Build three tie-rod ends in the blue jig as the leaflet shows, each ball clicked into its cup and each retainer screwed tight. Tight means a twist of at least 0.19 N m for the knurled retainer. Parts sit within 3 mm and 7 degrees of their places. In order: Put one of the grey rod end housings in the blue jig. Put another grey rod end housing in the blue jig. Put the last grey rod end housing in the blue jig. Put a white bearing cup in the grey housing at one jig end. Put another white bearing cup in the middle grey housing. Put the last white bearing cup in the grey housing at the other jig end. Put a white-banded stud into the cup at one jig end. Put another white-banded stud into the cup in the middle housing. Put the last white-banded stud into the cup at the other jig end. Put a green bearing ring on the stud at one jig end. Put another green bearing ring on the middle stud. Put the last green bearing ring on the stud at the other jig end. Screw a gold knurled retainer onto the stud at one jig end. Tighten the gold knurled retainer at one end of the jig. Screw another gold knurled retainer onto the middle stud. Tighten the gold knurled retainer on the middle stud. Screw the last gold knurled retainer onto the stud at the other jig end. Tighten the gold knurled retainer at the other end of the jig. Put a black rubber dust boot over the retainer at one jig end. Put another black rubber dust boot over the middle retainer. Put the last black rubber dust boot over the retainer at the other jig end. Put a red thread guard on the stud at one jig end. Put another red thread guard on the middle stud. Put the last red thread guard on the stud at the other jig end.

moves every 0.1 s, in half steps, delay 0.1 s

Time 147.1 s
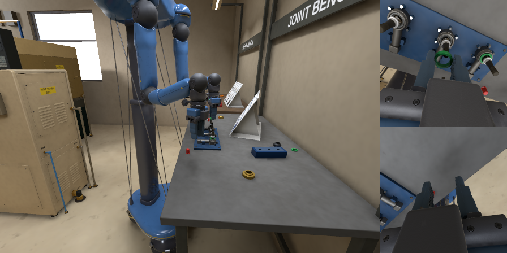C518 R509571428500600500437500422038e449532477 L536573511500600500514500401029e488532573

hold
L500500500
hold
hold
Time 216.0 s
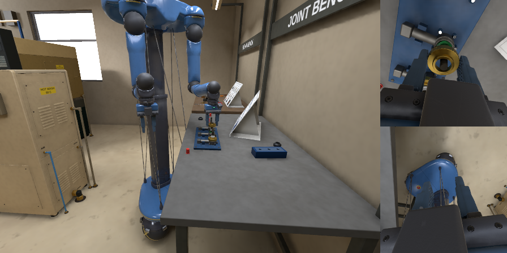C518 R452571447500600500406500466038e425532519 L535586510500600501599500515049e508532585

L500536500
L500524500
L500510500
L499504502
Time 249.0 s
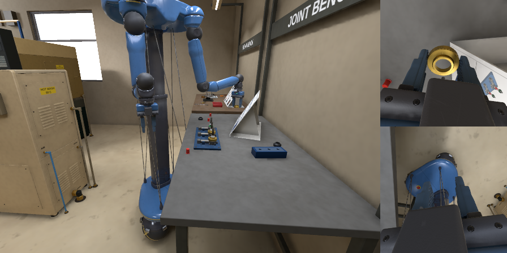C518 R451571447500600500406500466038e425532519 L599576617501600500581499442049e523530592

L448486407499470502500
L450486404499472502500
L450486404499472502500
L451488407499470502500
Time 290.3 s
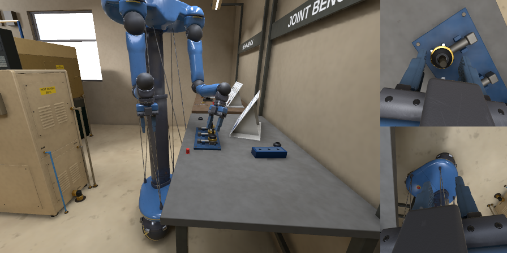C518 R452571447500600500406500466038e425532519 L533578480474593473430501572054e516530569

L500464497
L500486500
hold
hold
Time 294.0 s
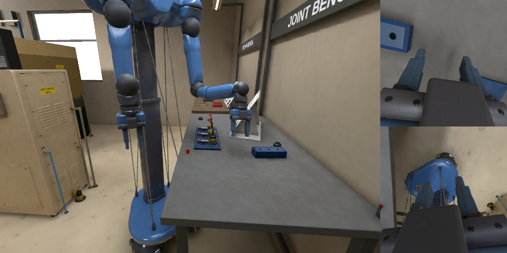C518 R447571402500600500407500464038e419532475 L566580454501596473401497487058e513530530

L593518539501438496500
L597518542501438496500
L597518542501438496500
L595520543499438494500
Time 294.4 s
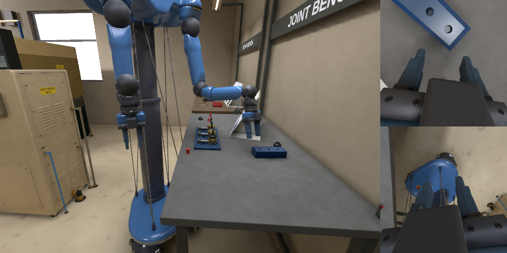C518 R447571402500600500407500464038e419532475 L587585463515596478418499442058e517529529

L595520543498440493500
L594518542498440493500
L594518542496442492500
L592516541497444490500
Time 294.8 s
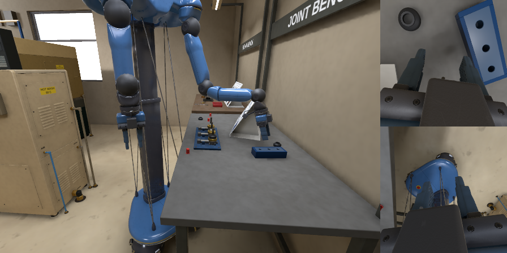C518 R447571402500600500407500464038e419532475 L608589472528595486453501412058e525527526

L585516538496450492500
L564510529496462492500
L539506518496476495500
L520502507500488497500
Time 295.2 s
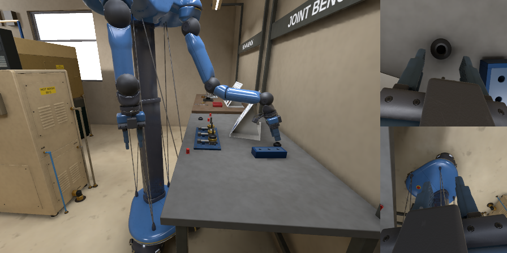C518 R448571402500600500407500464038e419532475 L625592480536593494485500401058e535523523

hold
hold
hold
hold
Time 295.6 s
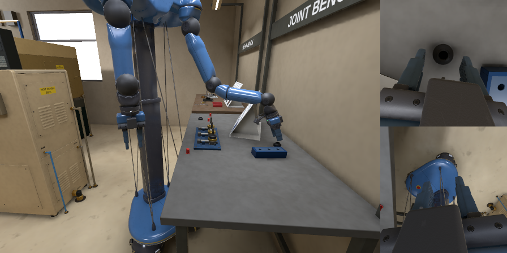C518 R447571402500600500407500464038e419532475 L626593481537593496488500401058e537522523

hold
hold
L498500499
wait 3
L503510500
L506520499
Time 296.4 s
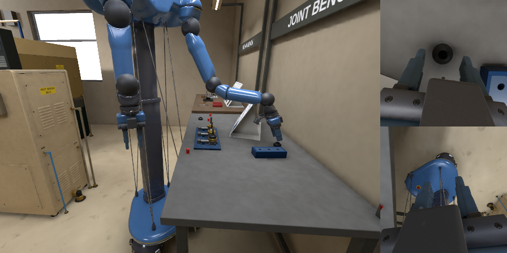C518 R447571402500600500407500464038e419532475 L626593480537593496488500401058e537522523

L508530499
L508538499
L506534499
L504522501498500499460
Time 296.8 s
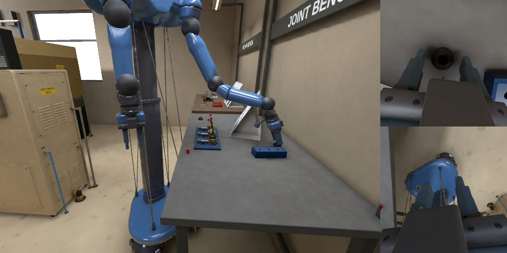C518 R447571402500600500407500464038e419532475 L627599480537593496488500401058e540520521

L503512500498500499460
L500504500500500500460
hold
hold
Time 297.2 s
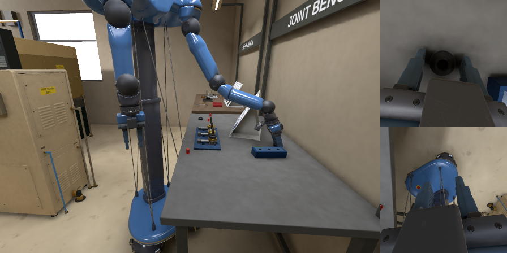C518 R447571402500600500407500464038e419532475 L628603480537593495488500401058e542519520

L500500500500500500460
L500500500500500500490
L500500500500500500490
L500500500500500500490
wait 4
L500484500
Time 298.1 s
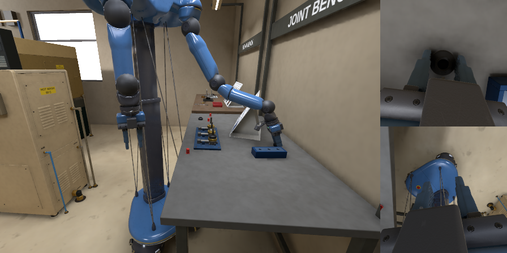C518 R447571402500600500407500464038e419532475 L628603480537593495488500401041e542519520

L494470501
L466464504500504500500
L433464509500508500500
L411466510500508500500
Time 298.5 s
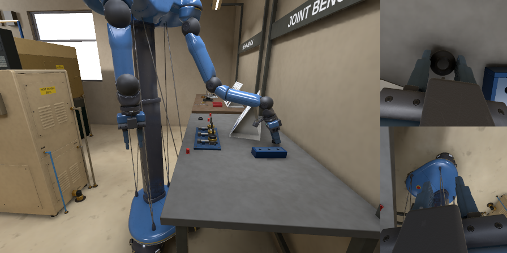C518 R448571402500600500407500464038e419532475 L623597481537593495486500401041e537522523

L403468511500508500500
L402472513500508500500
L402474513500508500500
L403476511500508500500
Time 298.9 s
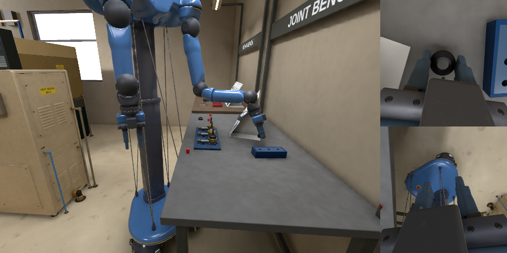C518 R447571402500600500407500464038e419532474 L602590483537592492480500402041e517530532

L403474514502508501500
L404474520500510503500
L405474528499510502500
L409474536500508500500
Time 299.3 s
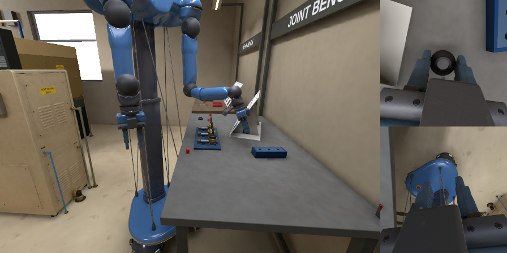C518 R447571402500600500407500464038e419532474 L581584487536593490473500404041e501532544

L410472542500508500500
L413472547500508500500
L415474548500508500500
L415474548500508500500
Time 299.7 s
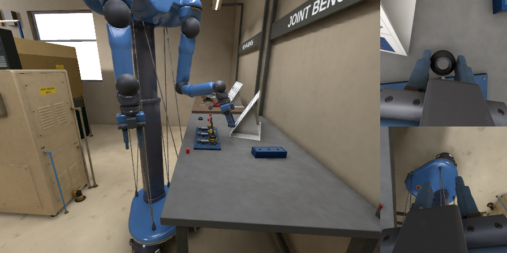C518 R447571402500600500407500464038e419532474 L561577496536592487467500406041e486529559

L417474549500508500500
L418478548502508501500
L423486544500508503500
L447500532499506502500
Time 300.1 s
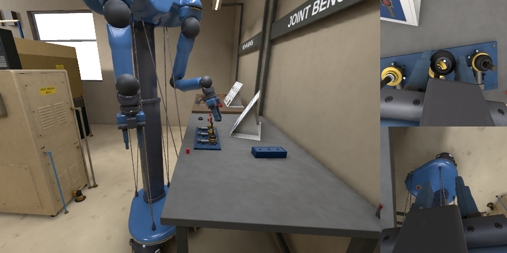C518 R447571402500600500407500464038e419532474 L543572506535593486462500408041e476522577

L471510518500506500500
L488510506
hold
hold
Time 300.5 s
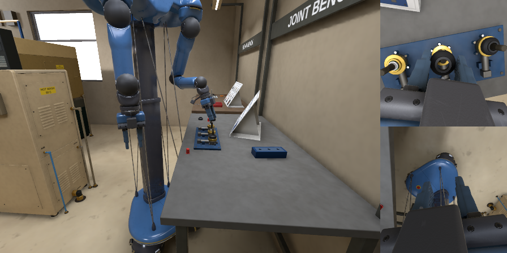C518 R447571403500600500407500464038e419532475 L537573510534593484458500409041e474516587

hold
L498504499
L498512499
L501526498
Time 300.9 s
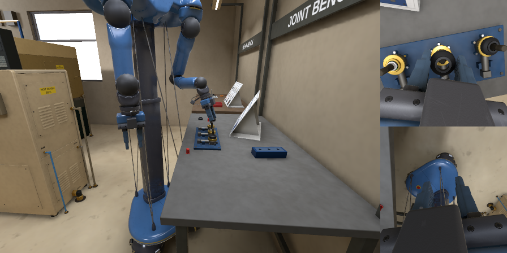C518 R447571402500600500407500464038e419532474 L537574510534593484458500409041e474516587

L501538498
L500548500
L500552500
L500544500
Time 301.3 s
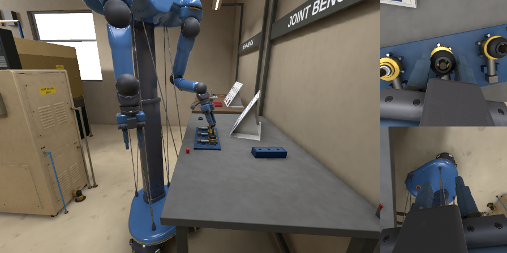C518 R447571402500600500407500464038e419532475 L537583510534593484458500409041e475517586

L499532502
L499524502
L500518500
L500510500
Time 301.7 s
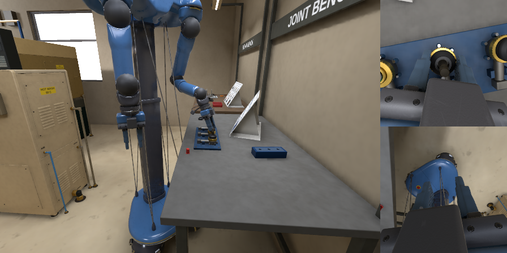C518 R447571402500600500407500464038e419532475 L537590510534593484458500409041e476518585

hold
hold
L500504500500500500514
L500504500500500500513
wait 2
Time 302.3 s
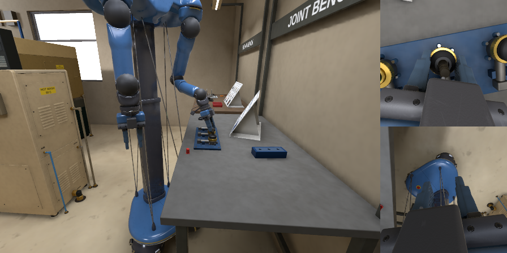C518 R447571402500600500407500464038e419532475 L537591510534593484458500409047e476518585

hold
hold
L500488500
L500472500
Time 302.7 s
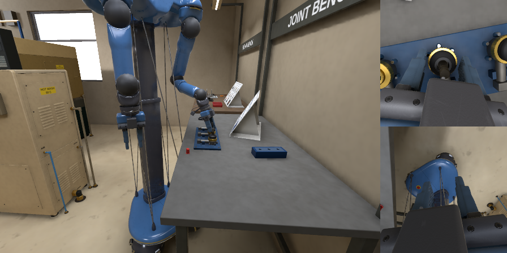C518 R447571402500600500407500464038e419532475 L537591510534593484458500409054e476518585

L500448500
L500422500
L500420500
L499440502
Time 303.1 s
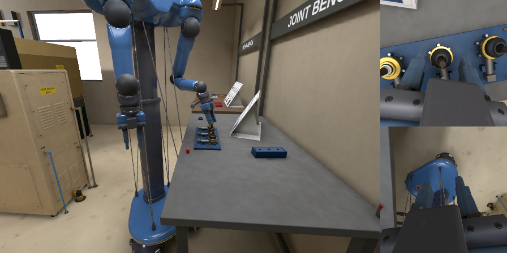C518 R447571402500600500407500464038e419532474 L537578510534593484458500409054e475517587

L500466500
L500486500
hold
hold
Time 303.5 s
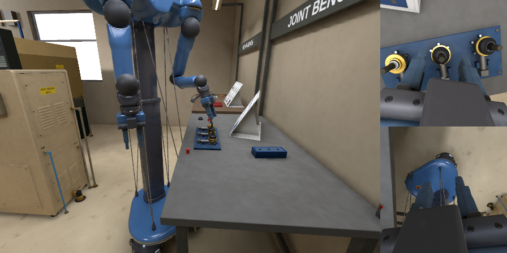C518 R447571402500600500407500464038e419532475 L537571510534593484458500409054e475516587

hold
B496499500
B485497500
B470495500
B458493500
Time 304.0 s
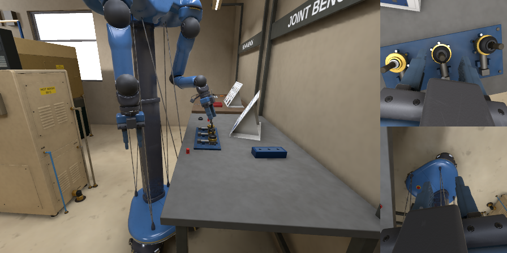C518 R446571403499600500407500464038e417532476 L535572511534593485458500409054e472516589

B450492500
B447491500
B450492500
B459493500
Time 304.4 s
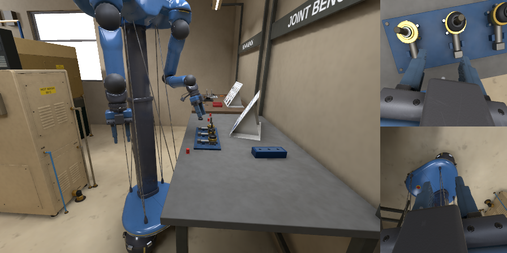C518 R428571418500600500407500464038e401532490 L518571525534593484458500409054e456516602

B473495500
B489498500
hold
hold
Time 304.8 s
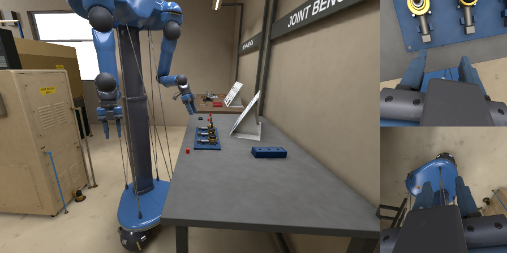C518 R418570427500600500407500464038e391532498 L507571534535592484458500409054e446516611

hold
hold
hold
hold
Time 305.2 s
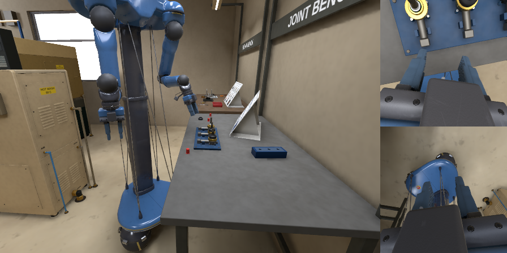C518 R420571425500600500407500464038e391532498 L509571532534593484458500409054e447516610

L500500500
hold
hold
L507486500500498500500
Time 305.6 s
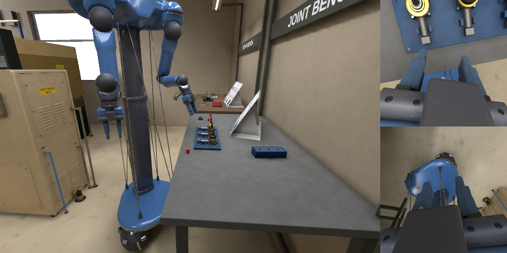C518 R419571426500600500407500464038e391532498 L508571533534593484458500409054e446516610

L514468505500492500504
L537454511502480504500
L562446515502470507500
L576440516502464507500
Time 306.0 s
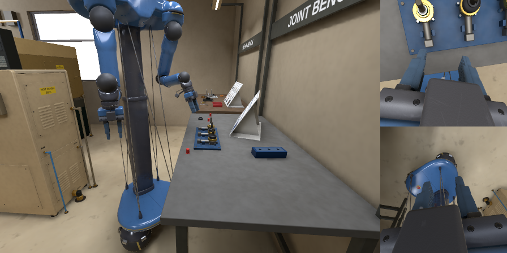C518 R419571426500600500407500464038e391532498 L513565534534593487465500406058e444519604

L579438515502462507500
L579440518501462508500
L577442521500464507500
L568454533499464502500
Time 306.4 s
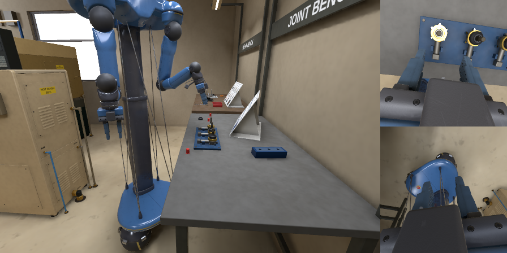C518 R419571425500600500407500464038e391532498 L529552538531595497492499400058e451528582

L560470544497462498500
L546490558497462498500
L535506572499464502500
L525522585498462509500
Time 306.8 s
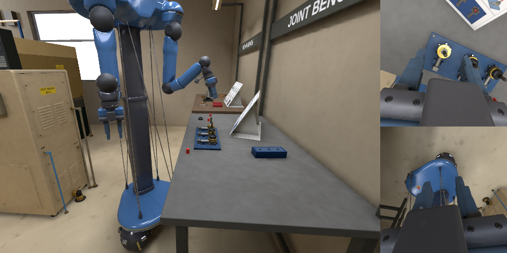C518 R419571426500600500407500464038e391532498 L543545547530595503520496402058e462531571

L519534590499462512500
L515540592499462514500
L514540594499462514500
L509542593497462510500
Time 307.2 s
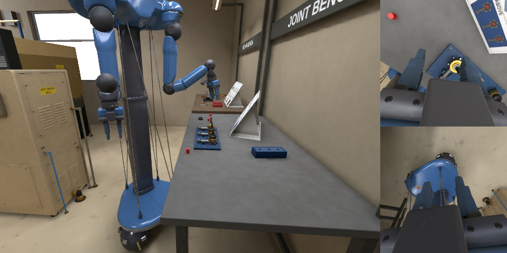C518 R419571426500600500407500464038e391532498 L547552567520598508547497412058e465532567

L505544592497462508500
L500544591498462506500
L496546590496462505500
L491548587496462505500
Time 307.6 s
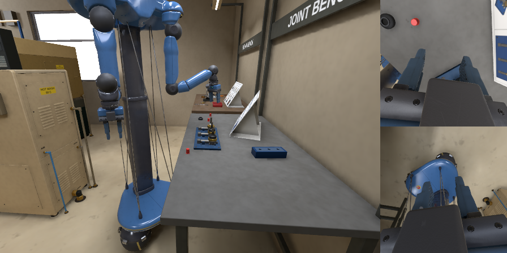C518 R419571426500600500407500464038e391532498 L548561587511599509571499429058e469532566

L486550580496462505500
L473554570495462504500
L459558559495464504500
L443562547495464504500
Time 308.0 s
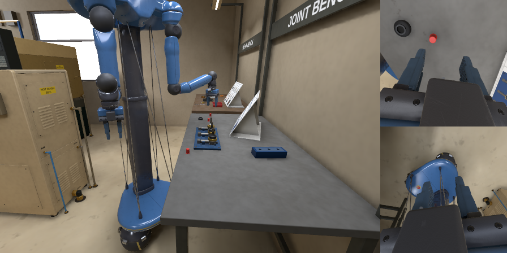C518 R419571426500600500407500464038e391532498 L545572605505600507588499453058e472532566

L433564537495462504500
L430564532495462504500
L432560529496466502500
L449546521496474502500
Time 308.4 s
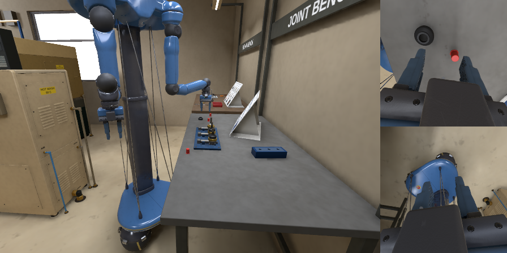C518 R419571426500600500407500464038e391532498 L531586614501600502598500479058e468532563

L467530513497484500500
L485516506500492500500
hold
hold
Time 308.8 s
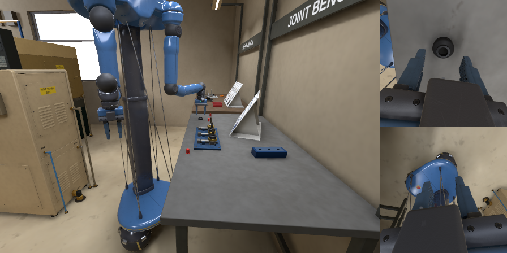C518 R419571426500600500407500464038e391532498 L523594617500600500600500493058e467532561

hold
L500510500
L499522502
L499534502
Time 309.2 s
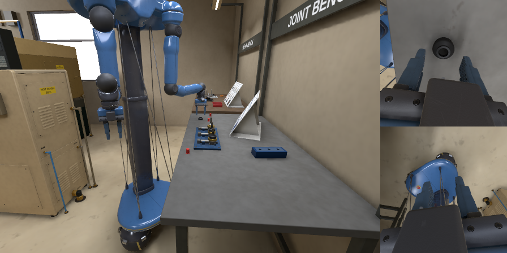C518 R419571426500600500407500464038e391532498 L523595617500600500600500493058e467532561

L499540502
L502534501
L500522500500500500460
L500512500500500500460
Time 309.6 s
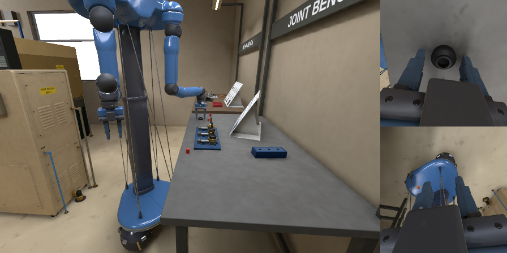C518 R419571426500600500407500464038e391532498 L523602618500600500600500493058e468532561

L500506500500500500460
hold
hold
L500498500500500500460
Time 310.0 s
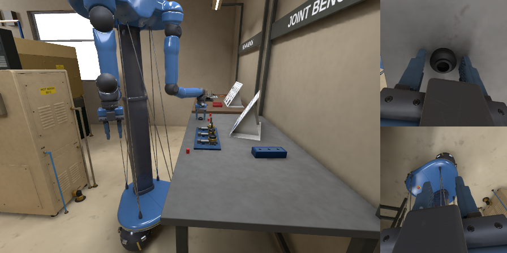C518 R419571426500600500407500464038e391532498 L523604618500600500600500493049e468532562

L500498500500500500490
L500500500500500500490
L500500500500500500490
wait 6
L499500502
hold
hold
hold
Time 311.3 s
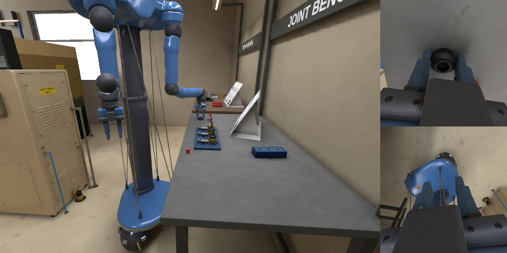C518 R419571426500600500407500464038e391532498 L523604618500600500600500493040e468532562

L500482500500506500500
L504466495500514500500
L522462469500522500500
L544462440499530502500
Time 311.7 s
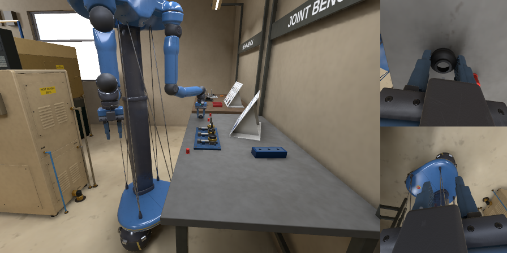C518 R419571426500600500407500464038e391532498 L524599617500600500599500486040e467532561

L556464424499536502500
L562466419500538500500
L564468418498538499500
L560468415498536499500
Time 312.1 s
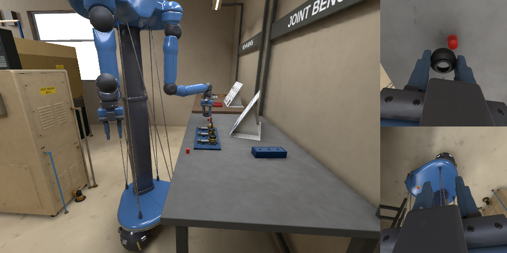C518 R419571426500600500407500464038e391532498 L537592600499600501592501460040e466532563

L552468413498536499500
L540468412497538500500
L521466407497538500500
L503468404497538500500
